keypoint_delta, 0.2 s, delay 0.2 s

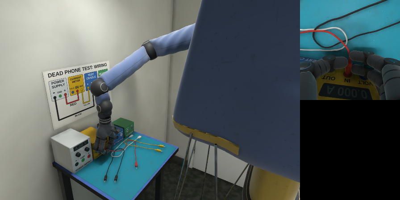R -231 621 848, -4 100 2, -44 0 -90, 3, tips 0 -16 158, 15 8 161, -15 13 160. Camera 660, 0 35 94, 100 -1 0

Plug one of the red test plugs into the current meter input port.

R495499502498500497502500505t500510495i500491495m500492496
